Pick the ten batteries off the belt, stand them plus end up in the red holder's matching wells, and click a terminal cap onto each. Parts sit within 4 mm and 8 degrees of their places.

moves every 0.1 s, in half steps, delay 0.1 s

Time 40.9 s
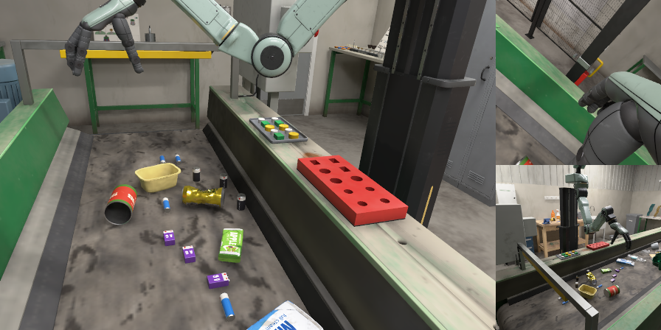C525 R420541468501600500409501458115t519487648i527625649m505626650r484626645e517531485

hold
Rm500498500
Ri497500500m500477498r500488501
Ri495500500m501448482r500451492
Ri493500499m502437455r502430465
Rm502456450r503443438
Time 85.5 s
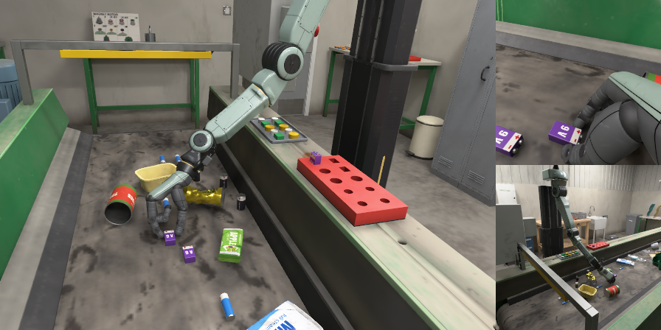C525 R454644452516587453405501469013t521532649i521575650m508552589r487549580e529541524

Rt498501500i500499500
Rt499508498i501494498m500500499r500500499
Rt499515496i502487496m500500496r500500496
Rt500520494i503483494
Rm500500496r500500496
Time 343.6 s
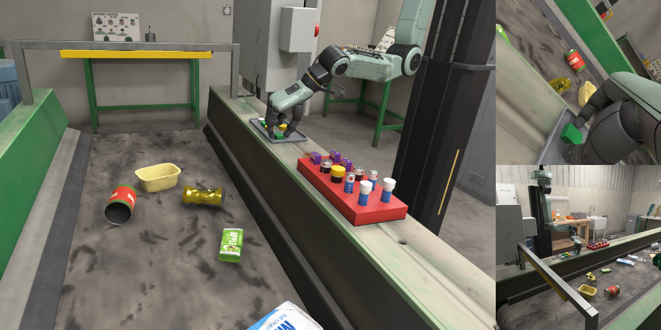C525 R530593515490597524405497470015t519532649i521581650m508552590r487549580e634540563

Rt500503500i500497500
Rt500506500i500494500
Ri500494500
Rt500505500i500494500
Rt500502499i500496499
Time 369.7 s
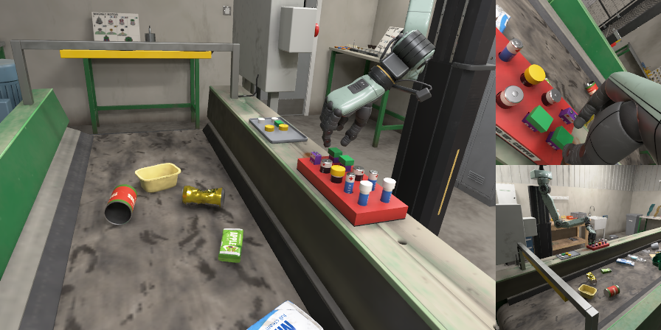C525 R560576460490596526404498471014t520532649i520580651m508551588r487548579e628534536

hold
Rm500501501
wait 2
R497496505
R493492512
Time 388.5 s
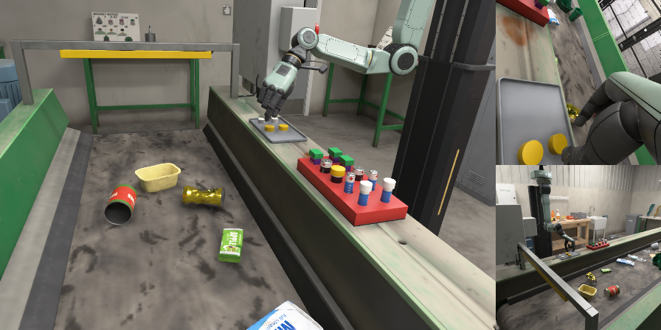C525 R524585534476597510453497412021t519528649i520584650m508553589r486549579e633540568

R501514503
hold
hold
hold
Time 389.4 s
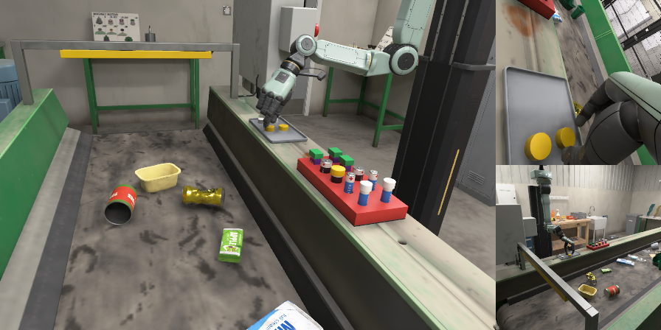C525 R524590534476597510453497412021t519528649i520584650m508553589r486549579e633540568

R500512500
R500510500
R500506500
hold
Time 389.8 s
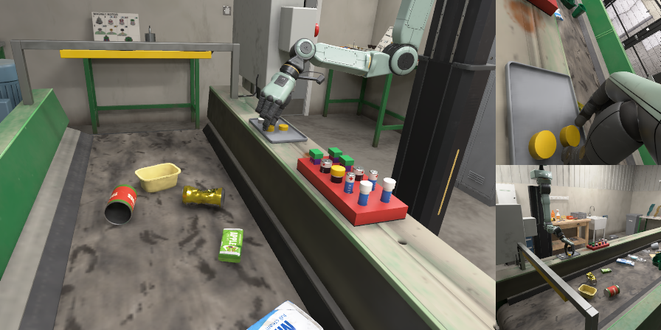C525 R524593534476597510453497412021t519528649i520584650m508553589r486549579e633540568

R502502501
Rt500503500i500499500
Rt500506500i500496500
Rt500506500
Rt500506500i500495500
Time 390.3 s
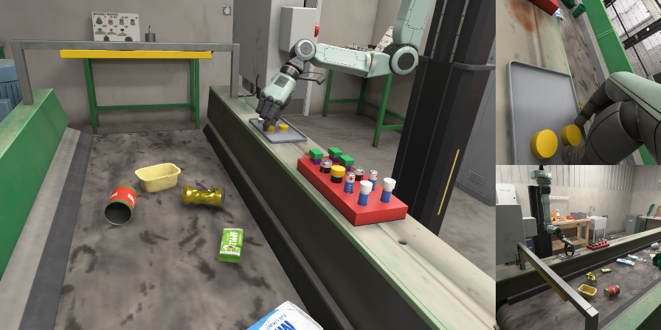C525 R524593535476597510453498412015t519533649i520581650m508553589r486549579e633540568

Rt500501500i500499500
Rt501506498i501494498m500500499r500500499
Rt502512497i502488497m500499496r500500496
Rt502516495i502485496
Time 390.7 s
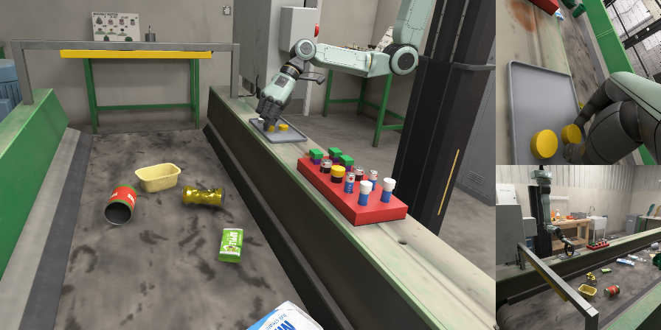C525 R524593535476597510453498412014t519534649i520580650m508553589r486549579e633540568

Rt502515496m500500496r500500496
Rt502515496m500500496r500500497
Rm500500496r500501497
Rm500500496r500501497
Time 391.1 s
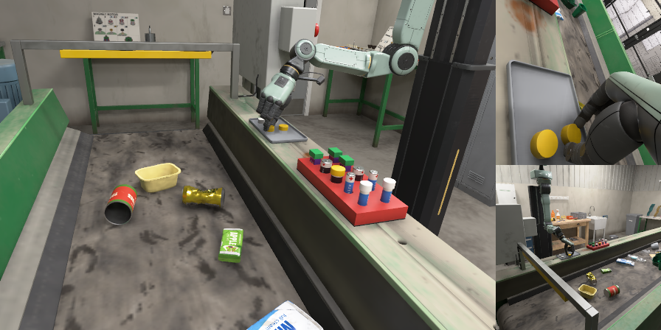C525 R524593535476597510453497412012t519535648i520579650m508552583r486549574e633540568

hold
Rm500500496r500501497
R500496500
R498492499m500501497r500501497
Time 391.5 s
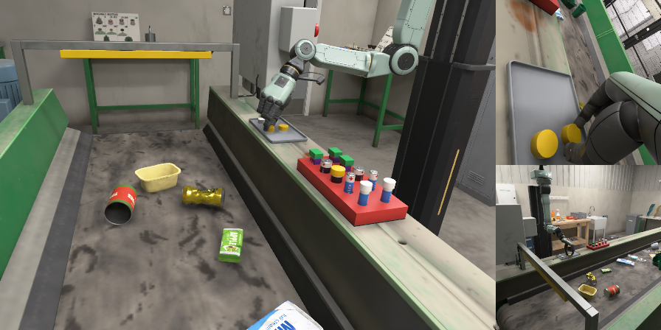C525 R524593535476597510453497412012t519535648i520579650m508552578r486550570e633540568

R499484497
R501476494
R505472487
R505470478499500497500
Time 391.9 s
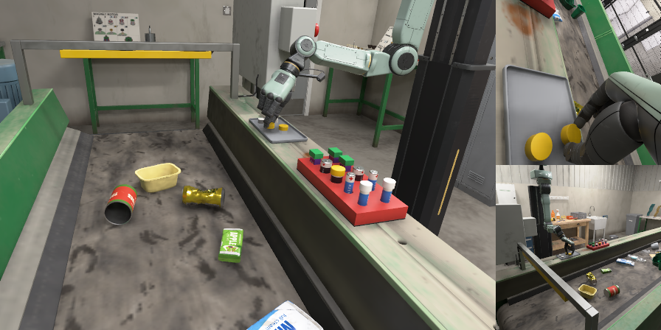C525 R524589534476596510453497412013t519535648i520579650m508553576r486551568e633540568

R507468463
R510466449499498497500
R518468435497498496500
R523468426497500496500
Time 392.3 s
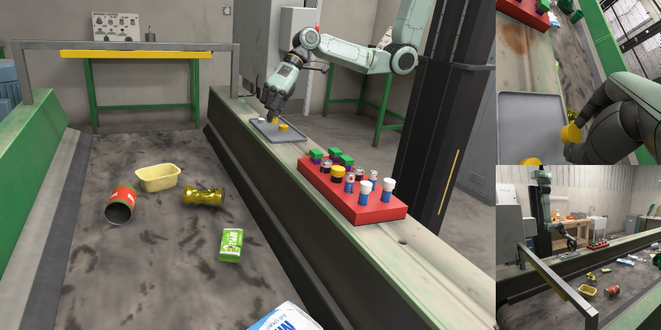C525 R526581524477597509454498411013t519535648i520579650m508553576r486551568e632540566

R525472422498500495500
R525476422
R527478423497500496500
R529480424497502496500
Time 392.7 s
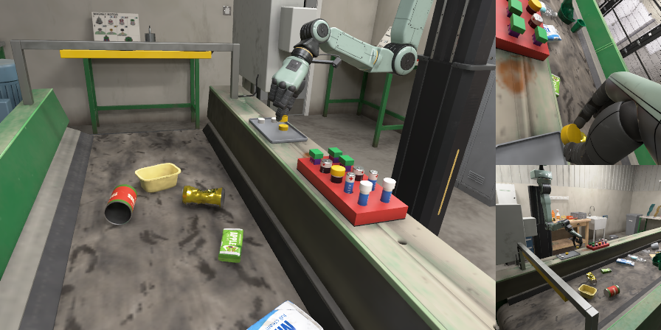C525 R532576507480598509454499411013t519535648i520579650m508553576r486551568e630540563

R530482421497502496500
R531484419
R531486419498502499500
R530486421497504498500
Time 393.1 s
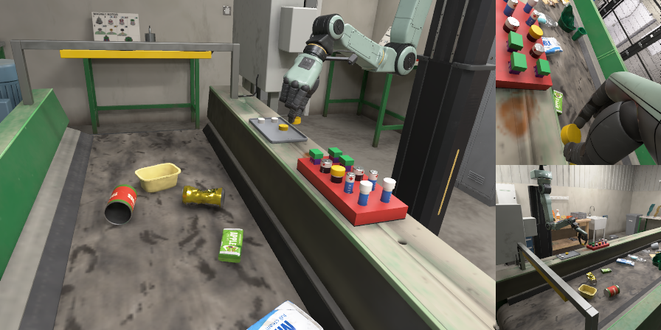C525 R539572489483598508452499412013t519535648i520579650m508553576r486551568e628539559

R530484421497504498500
R532484422497504498500
R537486422497504498500
R538490423498504499500
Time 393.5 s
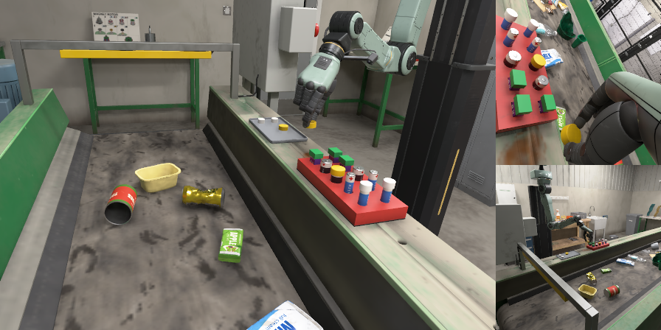C525 R547568471484598507449498414013t519535648i520579650m508553576r486551568e625538552

R541494422497504501500
R540498424497504501500
R542504425498506499500
R543510428498506499500
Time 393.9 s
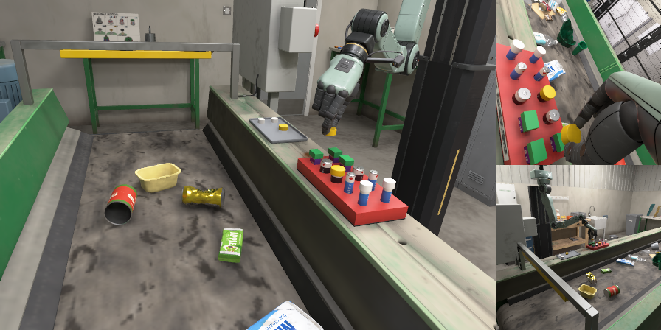C525 R556568454485599507446498416013t519535648i520579650m508553576r486551568e625536544

R539518435497504501500
R536524444497504501500
R530526459
R521526475500502500500
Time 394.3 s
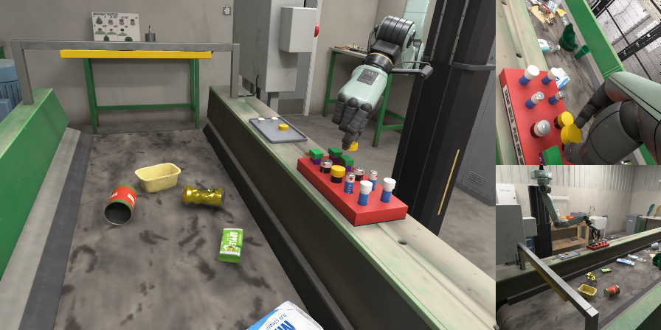C525 R565573439485599507442497418013t519535648i520579650m508553576r486551568e626534537

R511526488
R506522494
R502516497
R501510498
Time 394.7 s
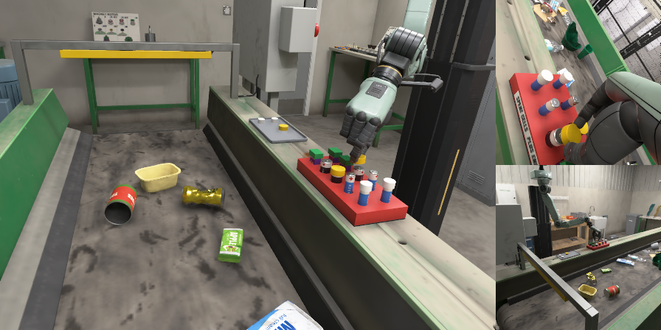C525 R567577437485599508442497419013t519535648i520579650m508553576r486551568e626534537

hold
hold
hold
R502504501498500499500
R503510499
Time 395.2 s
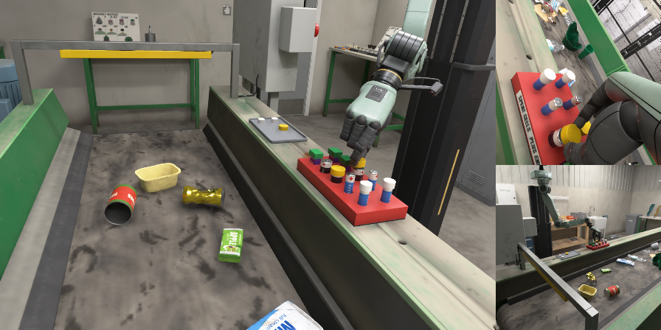C525 R567578437485599507442497419013t519535648i520579650m508553576r486551568e627534537

hold
R500504500
R500506500
R500506500
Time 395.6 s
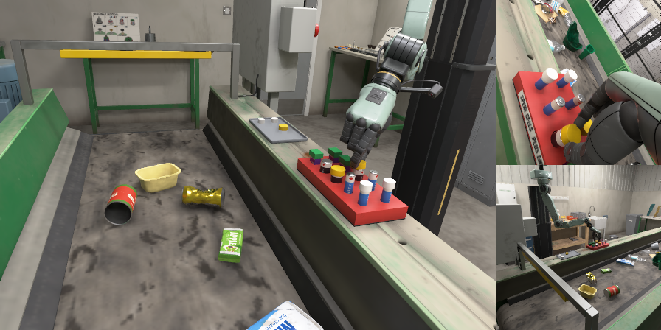C525 R567580437485599506442497419013t519535648i520579650m508553576r486551568e627534537

R503504499
hold
R503502499
R501502498501500503500
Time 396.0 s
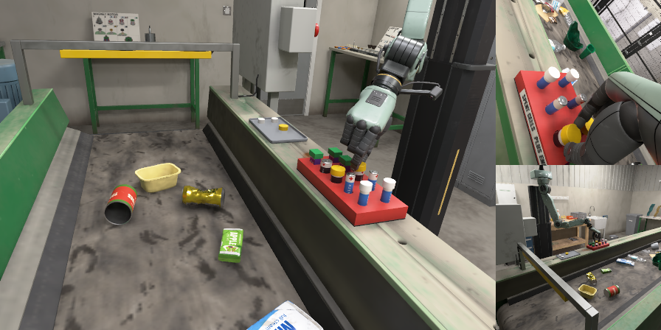C525 R568581436485599507442497419013t519535648i520579650m508553576r486551568e627534537

R501502498502500505500
R503502499503498506500
R504504497504498505500
R502504497504500505500
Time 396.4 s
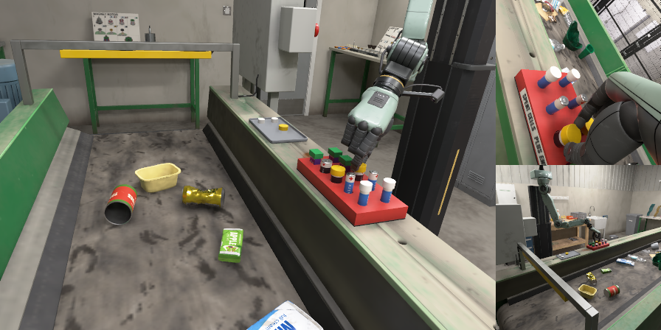C525 R568581436481598508443496418013t519535648i520579650m508553576r486551568e627534537

hold
hold
hold
R500502500501500503500t502516496i502484496m500501499r500501500
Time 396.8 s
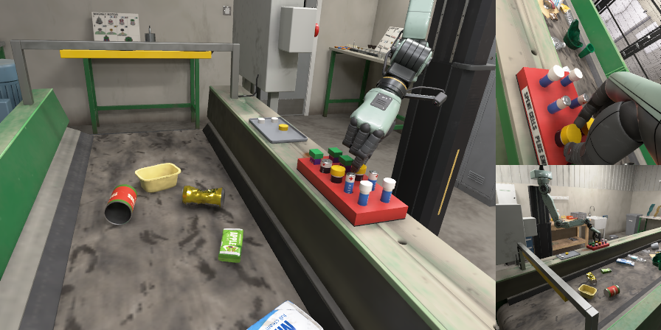C525 R568582436480597510443496418013t519535648i520579650m508553576r486551568e628534536

R500506500t503517496
R502508501t503517495
R502508501
R500510500
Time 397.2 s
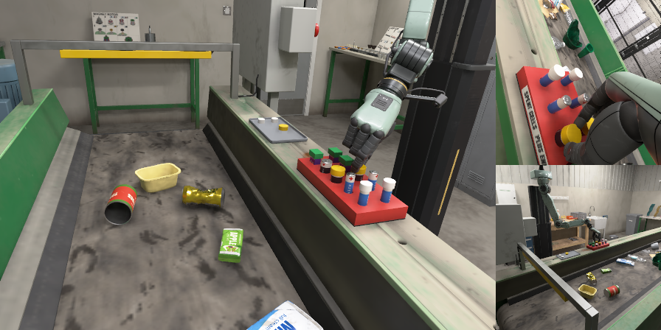C525 R568582436479597510443496418013t519535648i520579650m508554576r486552568e628534536

hold
R499510502
R499512502
hold
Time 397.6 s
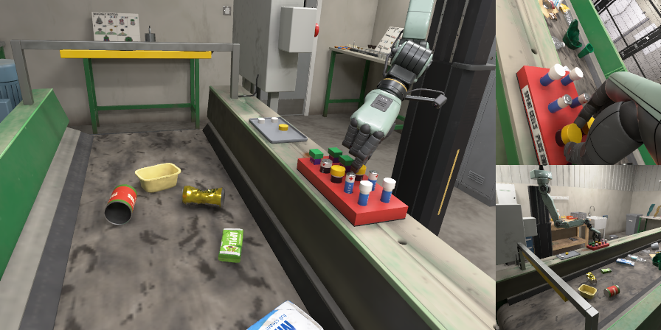C525 R568583436478597510443495418012t519535648i520579650m508554576r486552568e628534536

hold
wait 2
R500504500t502514497
R500502500t502513497i502486496
R500498500t502512497i502487496
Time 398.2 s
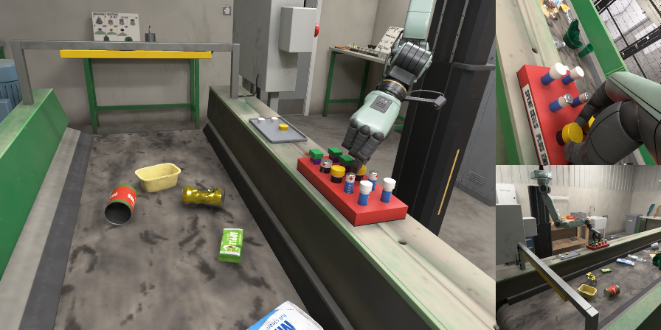C525 R568583436479597510443496418012t519536648i520579650m508554575r486552568e628534536

R500498500t502512497i501488497
R500496500t502511497i502489497
hold
hold
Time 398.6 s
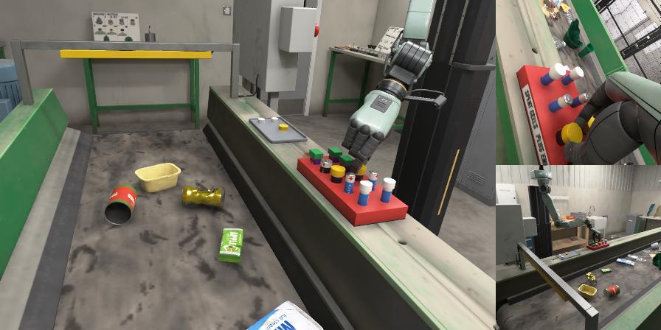C525 R568583436479597510443496418012t520535648i521579650m508554575r486552568e628534536

Rt501511498i501490498
hold
Rt501510498
hold
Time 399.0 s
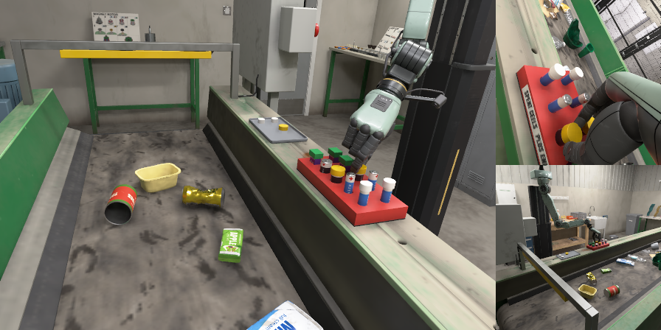C525 R568583436479597510443496418012t520535649i520579650m508554575r486552568e628534536

hold
R500496500
R502494501
R502494501
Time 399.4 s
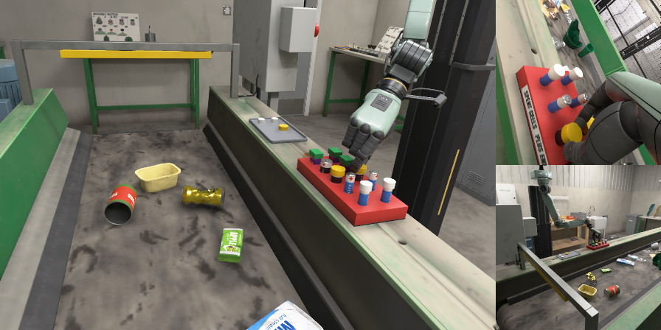C525 R568582436479597510443496418012t520535649i520579650m508554575r486552568e628534536

R501496503
hold
hold
hold
R500502500
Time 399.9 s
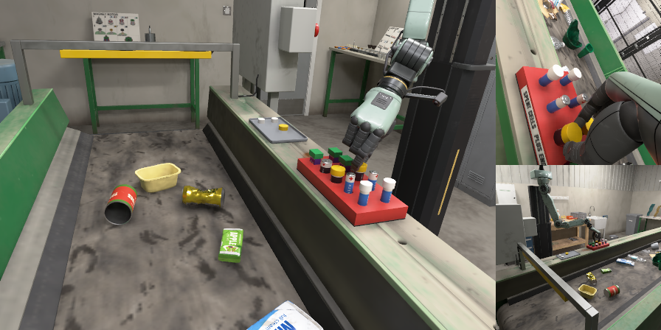C525 R568581436479597510443496418012t520535649i520579650m508554575r486552568e628534537

R500504500
R500506500
Rt500507498i501492498
R499502502t500502499i500497499
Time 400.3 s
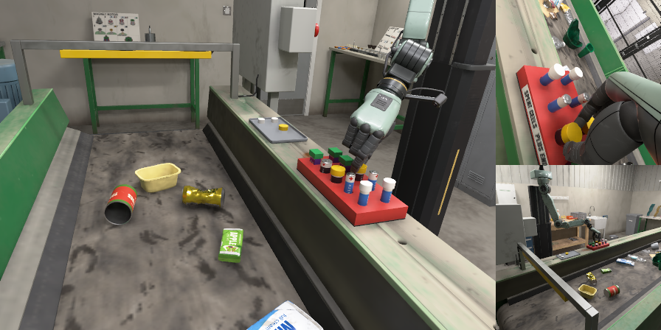C525 R568583436479597510443496418012t520535649i520579650m508554575r486552568e628534537

Rt500499500i500501500
R500500500
Ri500501500
Rt500499500i500501500
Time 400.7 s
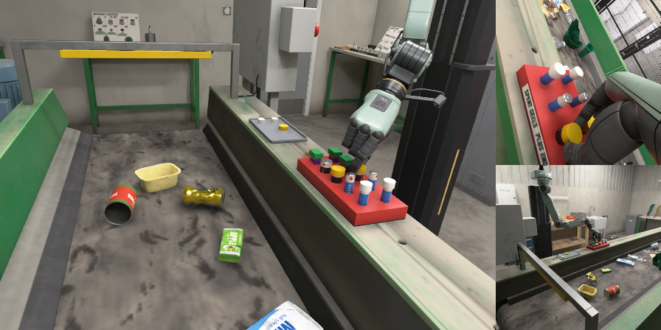C525 R568583436479597510443496418015t520533649i520581650m508554575r486552568e628534537

Rt500497500i499503500
Rt500494500i499505500m500499504r500498503
Ri500504500m500498508r500499506
Ri500501500m500498509r500499506
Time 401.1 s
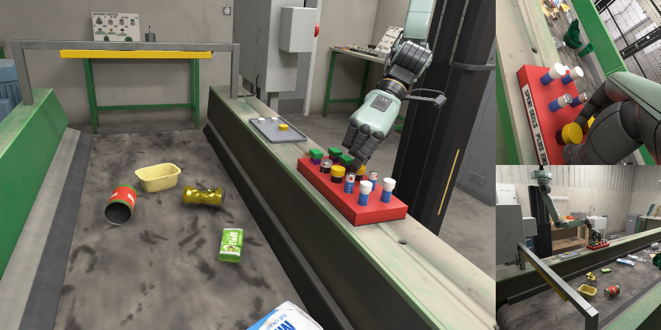C525 R568583436479597510443496418021t520529649i520585650m508554578r486551570e628534537

Ri500499500m500499508r500499506
R500496500m500500506r500498505
R500488500m500500503r500498505
R500478500m499501502
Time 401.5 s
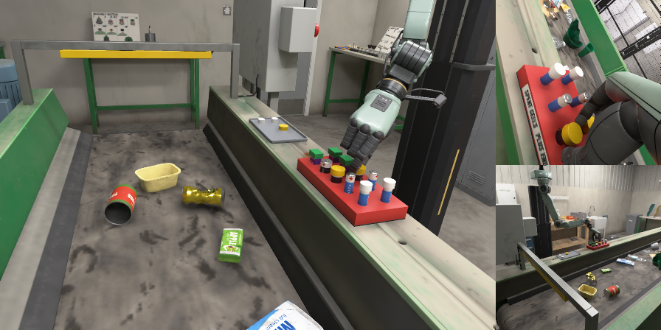C525 R568582436479597510443496418022t520528649i520585650m508552588r486549577e628534537

R501470503
R501466503
R502468501m500500501
R500480500
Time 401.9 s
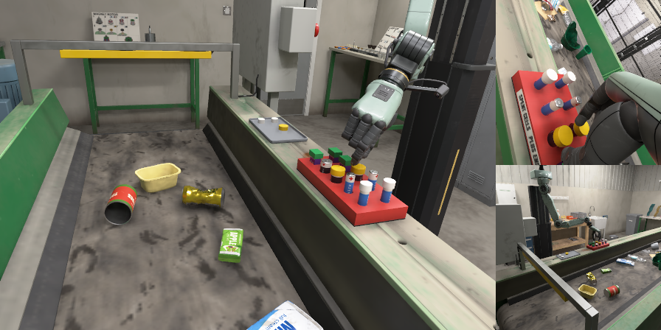C525 R568575437479597510443496418022t520528649i520585650m508552589r486548580e628534536

hold
hold
hold
R496496507t500501500i500499500
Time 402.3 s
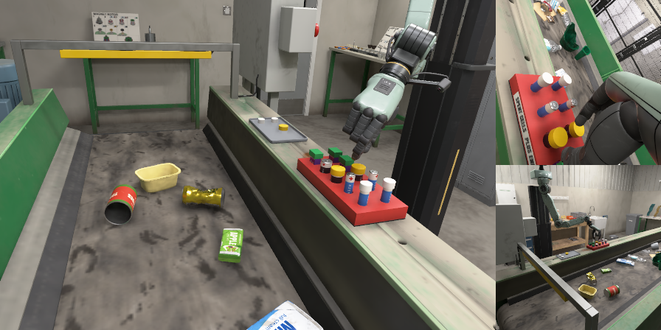C525 R568574437479597510443496418022t520528649i520585650m508552590r486548580e628534536

R491492516
R484486532501498498500
R478484547
R473484561501498498500
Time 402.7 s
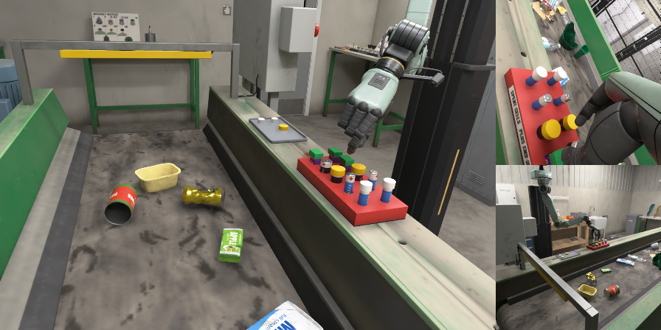C525 R565571443479597510443497418021t520528649i520585650m508552590r486548580e627535540

R471488569502496497500
R470496575502496497500
R468502578501496498500
R470504577501496498500
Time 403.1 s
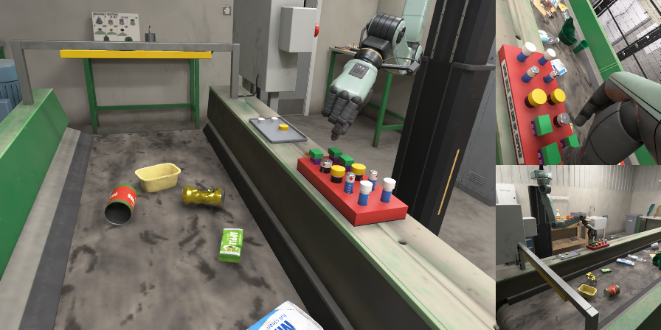C525 R558570460481598510446498416021t520528649i520585650m508552590r486548580e629538550

R472504578502498497500
R472508578504498497500
R471510580503498499500
R473510581503498499500
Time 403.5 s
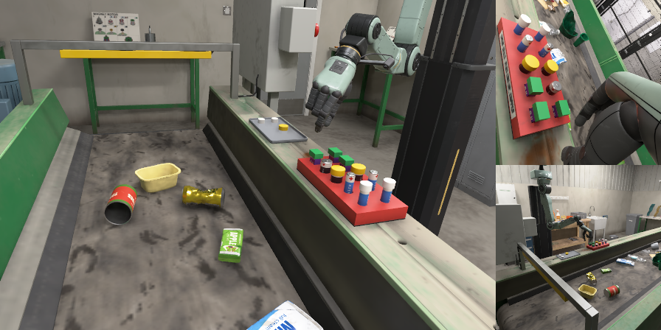C525 R551571478482598510448500415021t520528649i520585650m508552590r486548580e631539558

R476512583
R479516582
R480516581
R481512579502498501500
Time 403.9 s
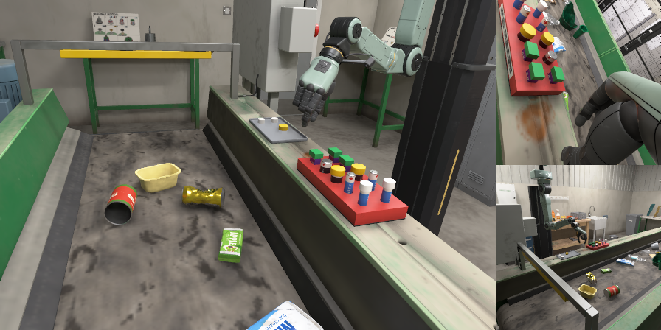C525 R546574496483598511449500414021t520528649i520585650m508552590r486548580e637540565

R479510578
R478512580502502501500
R478512580501502503500
R480512581503502504500
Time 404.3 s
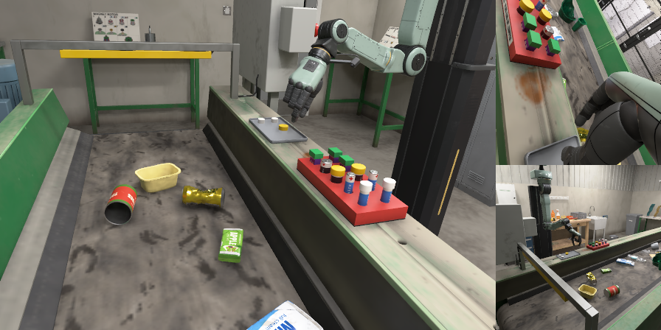C525 R542577514481598510449499414021t520528649i520585650m508552590r486548580e641541569

R481514579503504504500
R481516574502504505500
R483518568
R488522555501502503500
